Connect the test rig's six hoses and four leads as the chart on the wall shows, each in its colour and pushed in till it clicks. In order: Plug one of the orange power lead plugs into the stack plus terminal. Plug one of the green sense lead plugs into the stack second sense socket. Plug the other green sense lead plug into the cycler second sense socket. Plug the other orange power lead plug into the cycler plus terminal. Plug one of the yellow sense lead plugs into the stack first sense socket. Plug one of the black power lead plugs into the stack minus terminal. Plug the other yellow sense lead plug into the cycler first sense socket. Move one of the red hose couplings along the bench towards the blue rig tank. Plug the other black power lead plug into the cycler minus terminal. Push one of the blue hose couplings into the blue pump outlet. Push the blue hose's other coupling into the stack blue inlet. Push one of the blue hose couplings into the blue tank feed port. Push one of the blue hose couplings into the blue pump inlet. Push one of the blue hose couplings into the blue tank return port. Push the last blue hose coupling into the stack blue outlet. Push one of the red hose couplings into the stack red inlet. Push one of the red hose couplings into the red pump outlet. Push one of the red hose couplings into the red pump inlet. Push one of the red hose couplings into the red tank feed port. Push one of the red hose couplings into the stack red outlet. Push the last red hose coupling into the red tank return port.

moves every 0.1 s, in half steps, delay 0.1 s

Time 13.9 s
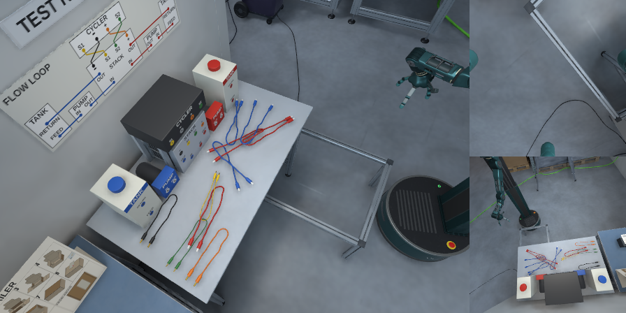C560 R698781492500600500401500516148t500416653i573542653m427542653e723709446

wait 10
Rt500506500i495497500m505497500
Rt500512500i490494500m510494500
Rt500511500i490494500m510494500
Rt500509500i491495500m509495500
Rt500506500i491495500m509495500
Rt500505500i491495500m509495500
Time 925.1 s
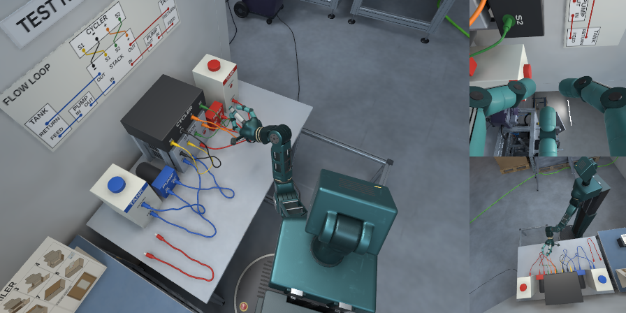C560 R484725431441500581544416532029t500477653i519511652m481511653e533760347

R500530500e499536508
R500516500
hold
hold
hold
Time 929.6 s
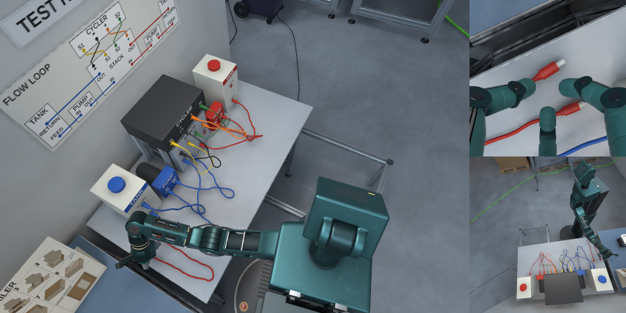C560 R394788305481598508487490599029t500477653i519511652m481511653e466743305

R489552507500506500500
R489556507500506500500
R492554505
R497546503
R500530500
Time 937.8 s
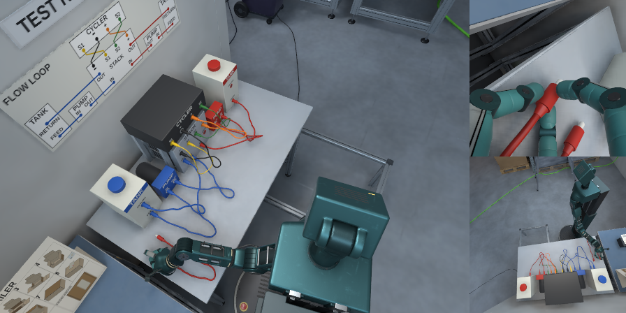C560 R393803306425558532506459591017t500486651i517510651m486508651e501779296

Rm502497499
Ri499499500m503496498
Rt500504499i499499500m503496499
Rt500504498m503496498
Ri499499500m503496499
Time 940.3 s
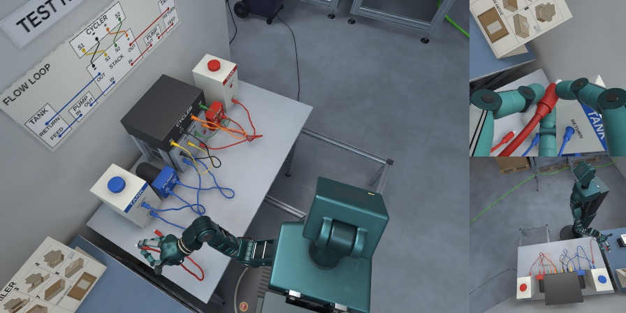C560 R407742301405529513501463593014t500488651i516509651m487508651e497775301

R525398495496492516500t499512494i492494496m512487492
R525398495496490516500t499511494i493495496m510488492
R528398493498488516500t499509495i497497498m508490494
R528398493500488517500t499510495i496496498m509489494
R528400493500486517500t499510495i496497498m508489494
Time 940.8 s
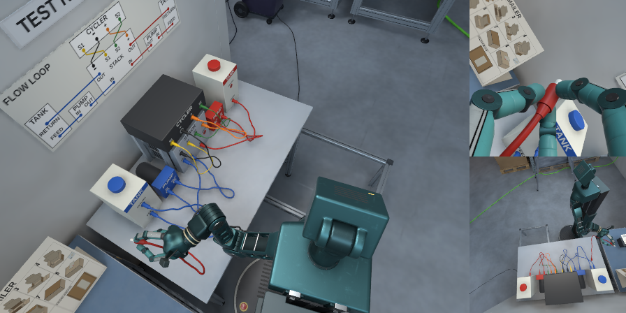C560 R415714299401516503498466594014t500488651i516509651m487508651e485765309

R530400494501486515500t499509495i497497498m508490494
R529398498501488515500t499509495i497497498m508490494
R530398500499490515500t499509495i497497498m508490494
R528398504499492515500t499509496i497497499m508490495
R529398509500494513500t499509495i497497499m508490494
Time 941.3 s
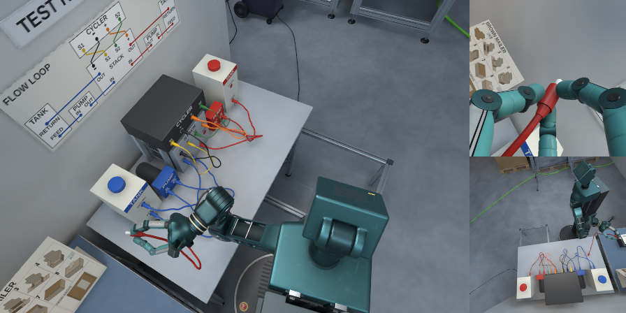C560 R422687298400502493493466594015t500488651i516509651m487508651e474748320

R529400513498496510500t499509495i497497499m508490494
R529402515499500508500t499509495i497497498m508490494
R528406517499500508500t499510495i495496498m510489493
R525416513499500508500t499511494i493495497m511488492
R519436511t499513493i492494496m512487491
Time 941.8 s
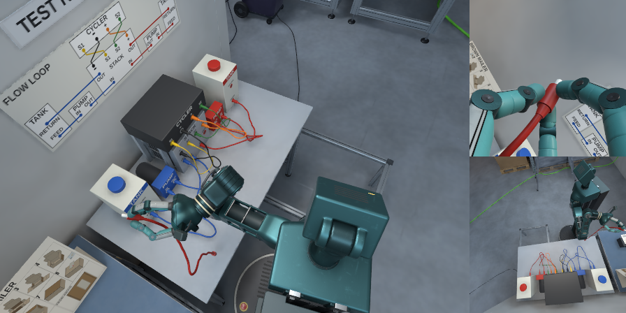C560 R430661301401494491494466594014t500488651i516509651m487508651e469724332

R512458509500502504500t499513493i492494496m512487491
Rt499513493i493494496m512487491
R500496500t499512493i493494496m512487491
Rt499512494i493494497m512486492
Rt499512494i493494497m512486492
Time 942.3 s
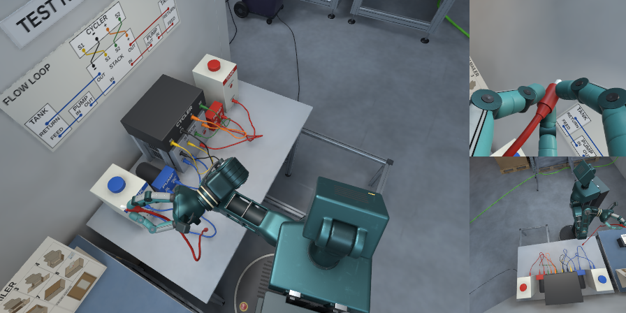C560 R432654303401491492495466594014t500488651i516509651m487507651e469715336

Rt499512494i493495497m512486491
Rt499513494i493495497m512486491
Rt499513494i493495497m512486491
Rt499512494i494495497m512486491
Rt499512493i494495496m512486490
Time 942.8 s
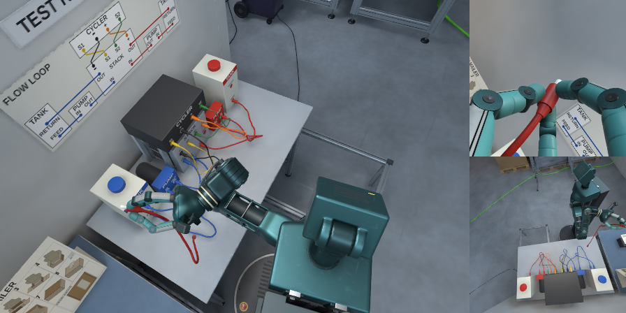C560 R432654303401491492495465594014t500488651i516509651m487507651e469715336

Rt499512493i494495496m512486490
Rt499512494i494495497m512486491
Rt499512494i494495497m511486492
Rt499512493i494495497m511486491
Rt499513493i494495497m512486491
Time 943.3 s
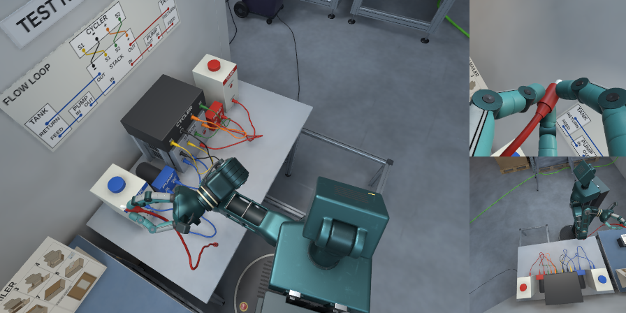C560 R432654303401491492495466594014t500488651i516509651m487507651e469715336

Rt499513493i494495497m512486491
Rt499512494i494495497m512486491
Rt499511494i494495497m512486491
Rt499512493i494495497m511486491
Rt499512493i494495497m512486491
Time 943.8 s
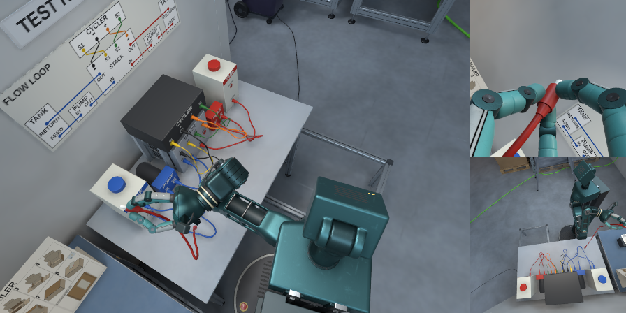C560 R432654303401491492495466594014t500488651i516509651m487507651e469715336

Rt499512493i494495497m512486491
Rt499512493i494495497m511486491
Rt499512494i494495497m512486491
Rt499512494i494495497m512486491
Rt499512494i494495497m512486491
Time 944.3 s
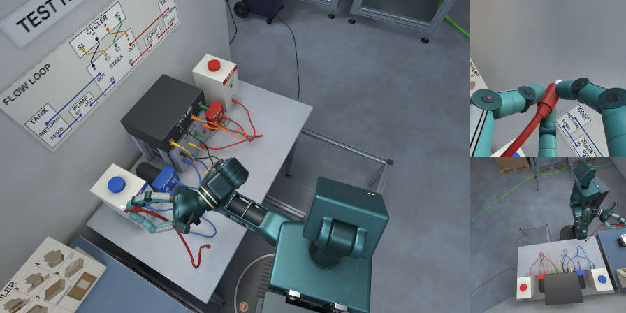C560 R432654303401491492495466594014t500488651i516509651m487507651e469715336

Rt499513493i494495497m512486491
Rt499513493i495495497m512486491
Rt499513493i495495497m512486491
Rt499512493i495495497m512486491
Rt499512493i495495497m512486491
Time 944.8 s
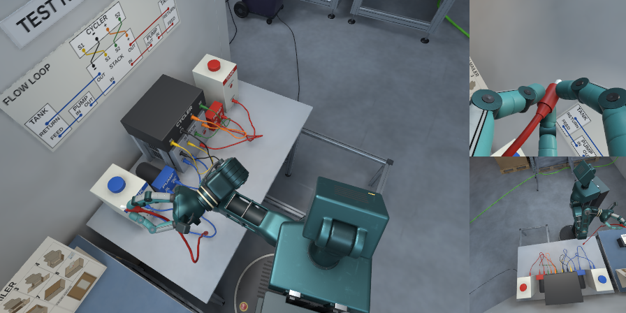C560 R432654303401491492495466594014t500488651i516509651m487507651e469715336

Rt499512494i495495498m512486491
Rt499512494i495495498m512486491
Rt499512494i495495498m512486491
Rt499513493i495495497m512486491
Rt499513493i495495497m512486491
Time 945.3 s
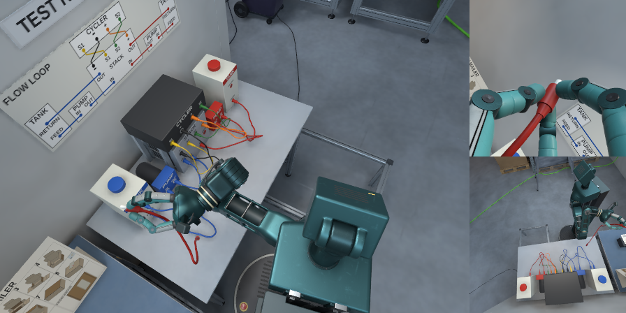C560 R432654303401491492495465594014t500488651i516509651m487507651e469715336

Rt499513493i495495497m512486491
R504498506t499512493i495495497m512486491
R515498523503504499500t499512493i495495497m512486491
R531496543504510500500t499512493i495495497m512486491
R545494564506516500500t499512494i495495498m512486491
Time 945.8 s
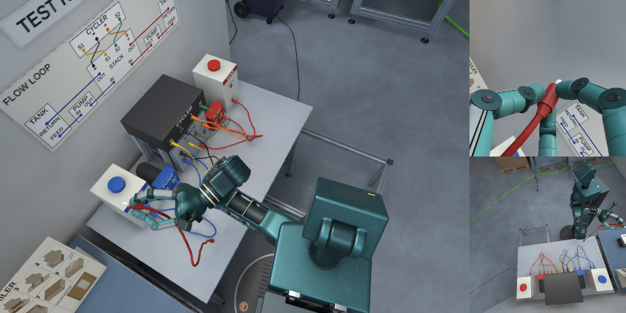C560 R434654306401491494497464593014t500488651i516509651m487507651e471714339

R554494578509518499500t499512494i495495498m512486491
R557494581509518499500t499511494i495495498m511487492
R557494581509518499500t499509496i498496499m508490495
R555496580509520499500t499511495i496495498m509489494
R555496582510520497500t499510495i498496499m508490494
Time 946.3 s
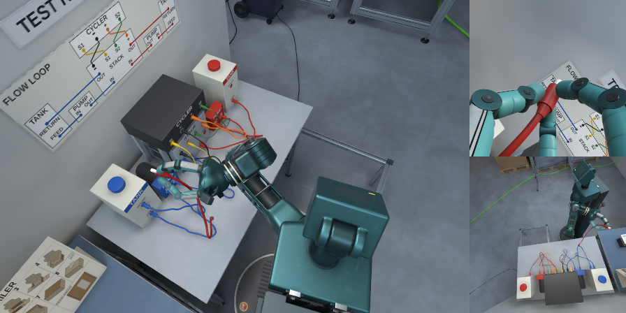C560 R448653326401492509512458590014t500488651i516509651m487507651e488710358

R555494582509518499500t499511494i496495498m510489493
R555494582507518498500t499511494i496495498m510488493
R554498584505520498500t499509495i498496499m508490494
R552498583504520500500t499509495i498496499m508490494
R550498585503518499500t499509495i498496499m508490494
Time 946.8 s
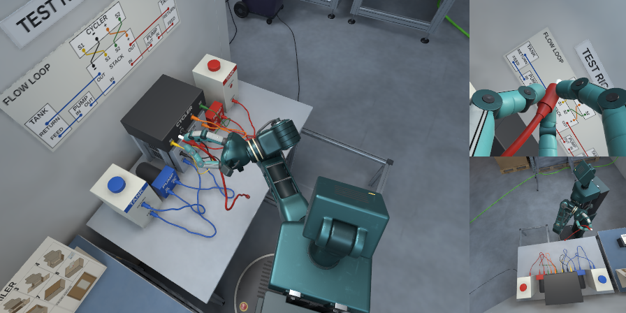C560 R463652349404492526526451583014t500488651i516509652m487508651e513709372

R550498585503518499500t499509495i498496498m508490494
R549500586500518500500t499509495i498496498m508490494
R549500586500518500500t499509496i498496499m508490495
R547500586500518500500t499509495i498496499m508490494
R547500586500518500500t499509495i498496499m508490494
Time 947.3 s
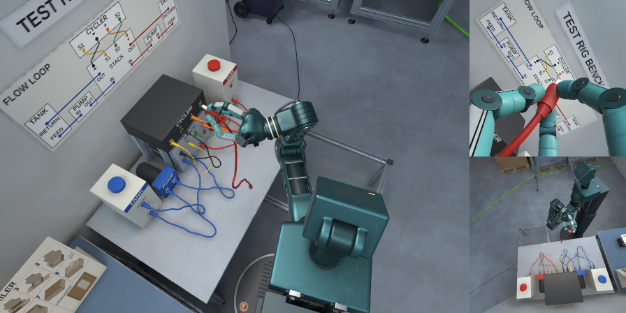C560 R476651372409492540539450578015t500488651i516509651m487508651e533712376

R547500586500518500500t499509495i498496499m508490494
R547500586500518500500t499509496i498496499m508490495
R546502588500516500500t499509496i498496499m508490495
R546502590500516500500t499509496i498496499m508490495
R544502589500518500500t499509495i498496499m508490494
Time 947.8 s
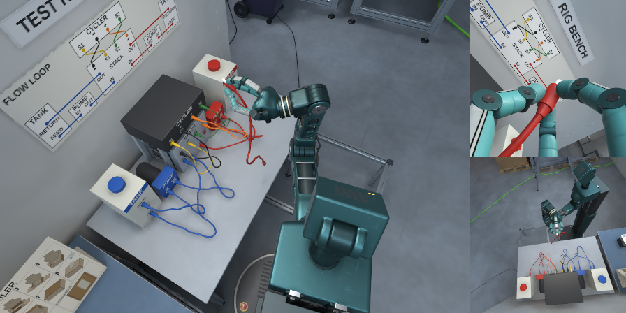C560 R488652396416492553550450571015t500488651i516509652m487508651e545714376

R542502588500518500500t499510494i497495498m509489493
R541504590500516500500t499511494i495494497m511488492
R541504590500516500500t499512493i493493496m512487491
R539504591500516500500t499513493i493493496m512487491
R539504591500516500500t499513493i494493496m512487491
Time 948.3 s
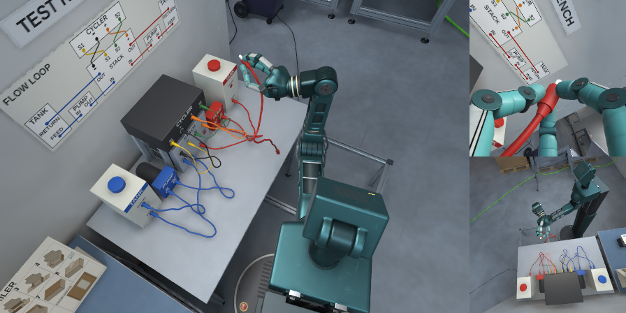C560 R499653420424492565559450563014t500488651i516509651m487507651e551713376

R539504591500516500500t499512494i494493497m512487491
R539506591500518500500t499511494i494494497m512487491
R535510590500520500500t499512494i494494497m512487491
R532510591500522500500t499512494i494494497m512487492
R532512593500522500500t499512493i494494497m512487491
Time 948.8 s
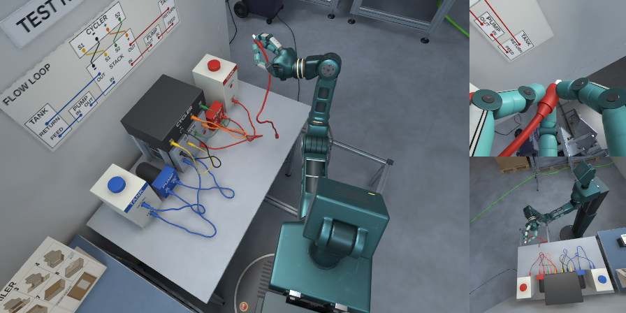C560 R510655444435491575568450554014t500488651i516509651m487507651e554707376

R530514592500524500500t499512493i494494497m512487491
R530516592500526500500t499512493i494494497m512486491
R528516591500528500500t499511494i494494497m512486491
R524516590500528500500t499511494i495494497m512486491
R522516583500524500500t499512494i495494497m512486491
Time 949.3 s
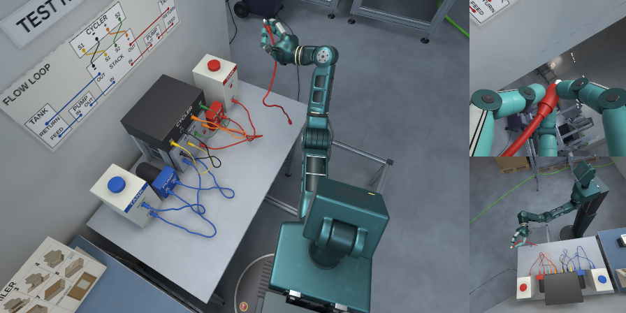C560 R518659469452492588578450538014t500488651i516509651m487507651e553699376

R516512566500520500500t499512494i495494497m512486491
R513506545500514500500t499512494i495494497m512486491
R505500521500508500500t499512493i495494497m512486491
Rt499512493i495494497m512486491
Rt499510495i498496499m509489494
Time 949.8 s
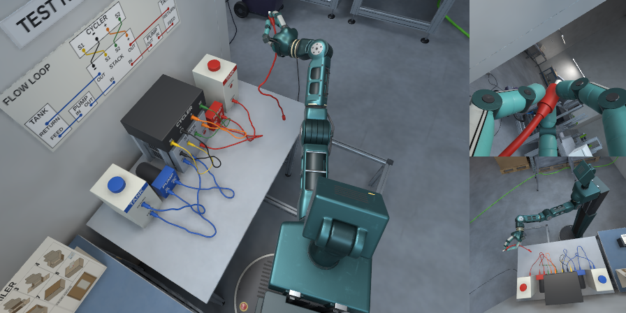C560 R522662482464491593582450527014t500488651i516509651m487507651e551687375

Rt499508496i499496499m508490494
R500500500t499508496i499496499m508490495
Rt499509495i499496499m508490494
Rt499509495i498496499m508490494
Rt499509495i498496499m508490494
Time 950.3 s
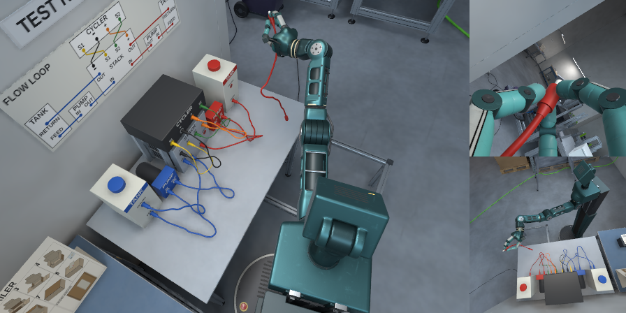C560 R522662482464492593582450527014t500488651i517510651m487507651e551688375

Rt499509496i498496499m508490495
Rt499509496i498496499m508490495
Rt499509496i498496499m508490495
Rt499509495i498496499m508490494
Rt499509495i498496499m508490494
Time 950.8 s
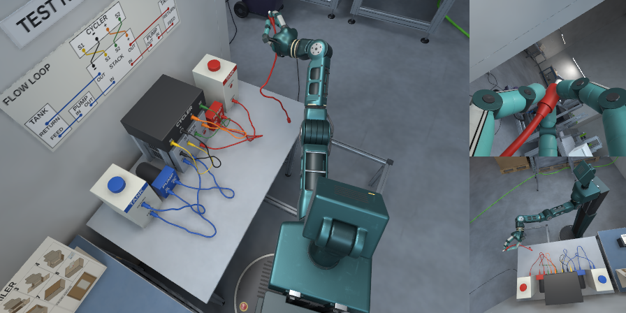C560 R522662482464492593582450527015t500488651i517510652m487508651e551688375

Rt499509495i498496499m509490494
Rt499509496i498496499m508490494
Rt499509496i498496499m508490494
Rt499509495i498496498m508490494
Rt499509495i498496498m508490494
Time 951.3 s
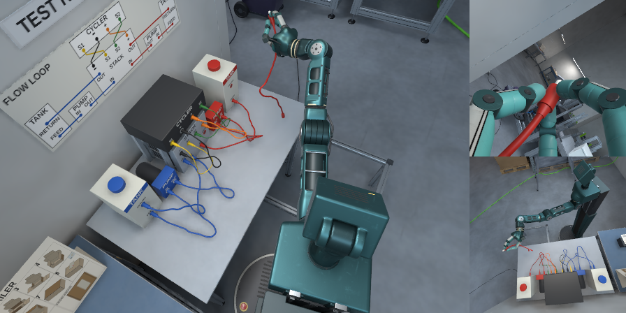C560 R522662482464491593582450527014t500488651i517510652m487508651e551688375

Rt499509495i498496499m508490494
Rt499509495i498496499m508490494
Rt499509495i498496499m509490494
Rt499509496i498496499m509490494
Rt499509496i498496499m509490494
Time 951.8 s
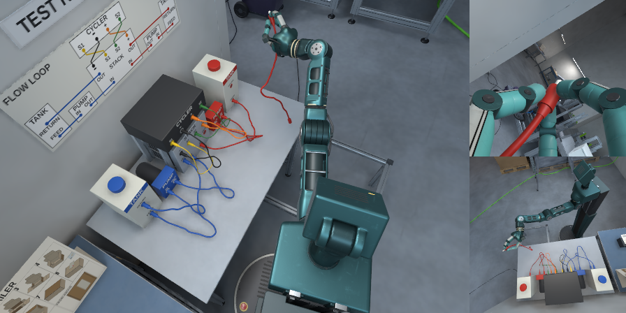C560 R522662482464491593582450527014t500488651i517510651m487508651e551688375

Rt499509496i498496499m508490494
Rt499509495i498496499m508490494
Rt499509495i498496499m508490494
Rt499509495i498496499m508490494
Rt499509495i498496498m508490494
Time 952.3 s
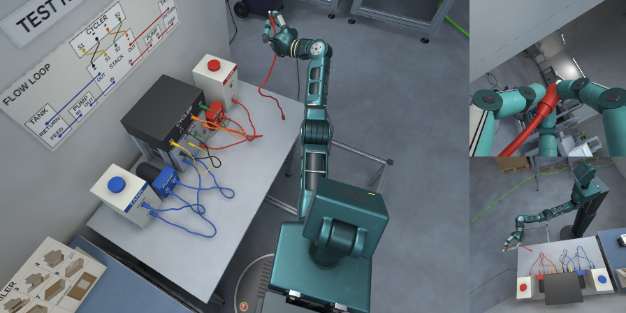C560 R522662482464491593582450527014t500488651i517510652m487508651e551688375

Rt499509495i498496498m508490494
Rt499509495i498496498m509490494
Rt499509495i498496499m509490494
Rt499509495i498496499m509490494
Rt499509495i498496499m509490494
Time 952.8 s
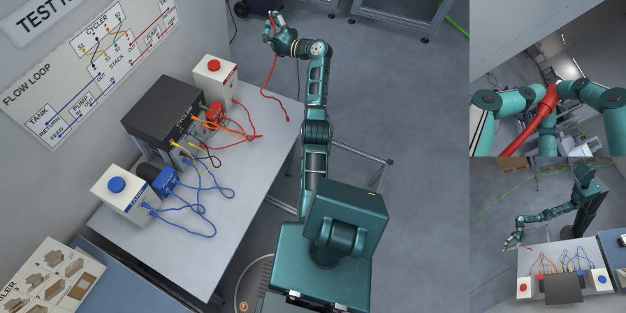C560 R522662482464491593582450527014t500488651i517510651m487508651e551688375

Rt499509495i498496499m509490494
Rt499509495i498496499m509490494
R498504499t499509496i497495499m509489494
R494522500498498499500t499510495i496495498m510489493
R488544498498494499500t499510495i496495498m510489493
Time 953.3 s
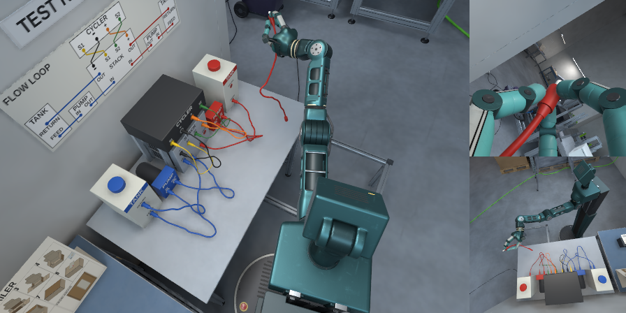C560 R522662482464492593582450527014t500488651i517510651m487508651e551688375

R482560496498492499500t499510495i496495498m510489493
R481566493498490499500t499510495i497495498m510489493
R481568489496490499500t499510495i497495499m510488493
R482568480497490497500t499510495i497495499m510488493
R480568473500488496500t499510495i497495499m510488493
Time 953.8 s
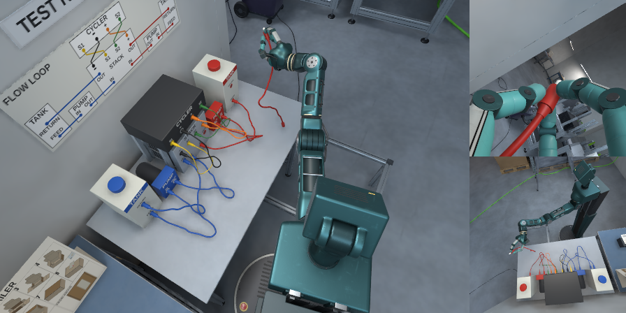C560 R517679480457494590579450535014t500488651i516510652m487508651e550702376

R480570469500488496500t499510495i497495498m510488493
R479568464500488496500t499510495i497495498m510488493
R479568458500488494500t499511494i496495497m511488492
R480566450500488494500t499510495i497496498m510488493
R479566443500488494500t499512494i495494497m512487492
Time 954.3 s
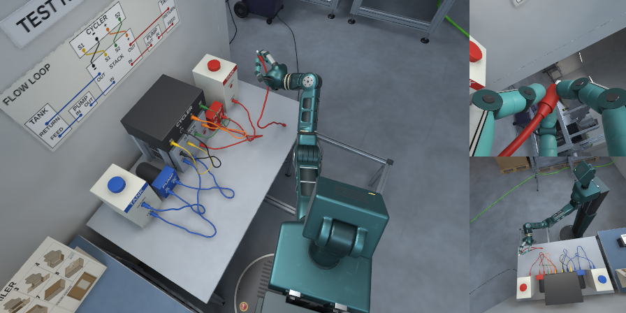C560 R511697470447497585573446543014t500488651i516509652m487508651e549723374

R480562439501488492500t499513493i493493496m513486490
R480562439501488492500t499514492i491492495m515485489
R480562439503488491500t499514492i491492495m515485489
R478562439504488489500t499514492i491492495m515485489
R478560439505488487500t499514492i491492495m515485489
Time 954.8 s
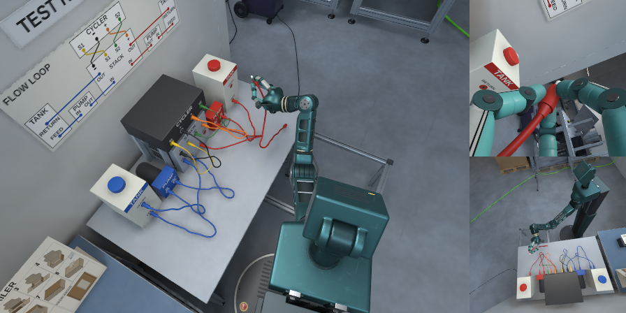C560 R506713454439499579564440548013t500489651i516509651m487507651e548743366

R476558438505490487500t499514492i491493495m515485489
R476558438507492486500t499514492i492493495m515485489
R477558436509492482500t499511494i495495497m512486491
R478556434510494480500t499513493i493493496m514485490
R478556434512494479500t499512493i495494497m512486491
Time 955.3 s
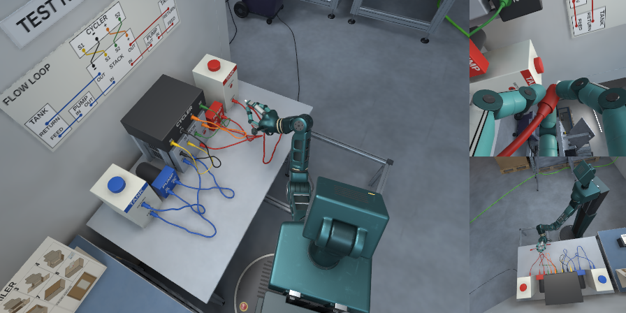C560 R500729437433503575551429549013t500488651i516509651m487507651e545759356

R477558436512494479500t499511494i496495498m510488492
R476558438513494477500t499510495i497496499m510488494
R475562442513496475500t499510494i497496498m510488493
R475566446514496473500t499510495i497496498m510488493
R477572453517498472500t499510495i496496498m510488493
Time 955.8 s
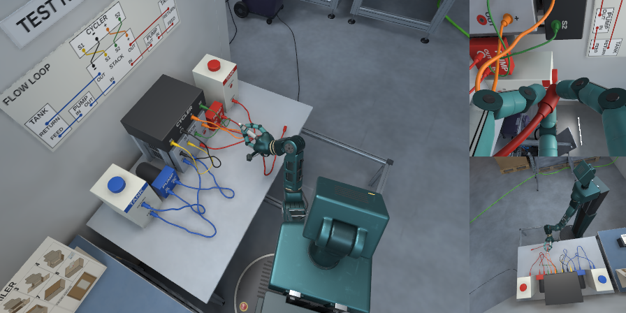C560 R493745421432508572533415541014t500488651i516509651m487507651e540772342

R478576462518498468500t499510495i497496498m510488493
R477582475517500466500t499510495i497496499m510488493
R477582487518502464500t499510495i497496499m510488493
R474584501518502464500t499511494i495495498m511488492
R469580514517504466500t499512493i493494496m512487491
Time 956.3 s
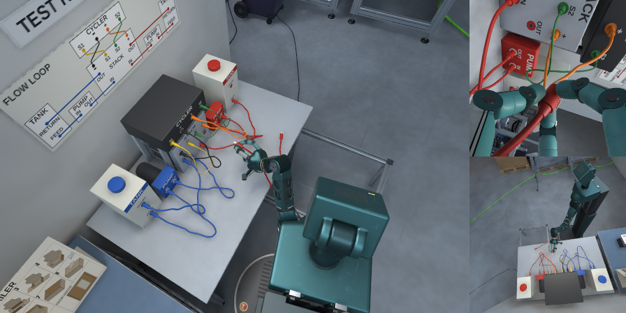C560 R488766413435516574505403526014t500488651i517510652m487507651e535781326

R463572531516506470500t499513492i491493495m514486490
R456562543516506474500t499514492i491492494m514485489
R452548555512508479500t499514492i491492495m514485489
R448538560510508485500t499514492i491493495m514485489
R446524559506506489500t499513493i491493496m514485490
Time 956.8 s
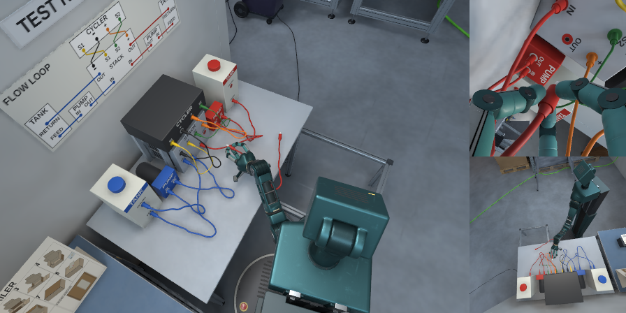C560 R477783424443520580482402512013t500489651i516509651m487507650e529781323

R448518555505504493500t499513493i491493496m514485490
R450510550502504494500t499513492i491493495m514485489
R450506543t499514492i491493495m514485489
R449500539500502500500t499514492i491493495m514485489
R453498534t499513493i492493495m514485490
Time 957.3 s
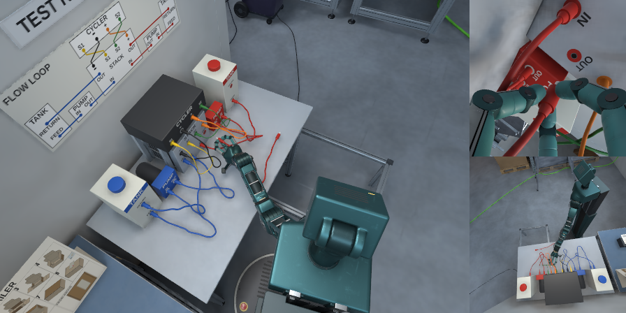C560 R463787437446521582477403509013t500489651i516509651m488507650e520774333

R459498530t498513493i492493495m514485490
R466498524t500512494i484491490m516491491
R481498512t500510495i487492492m513492493
R494500504t500508497i490494495m511494495
Rt500508496
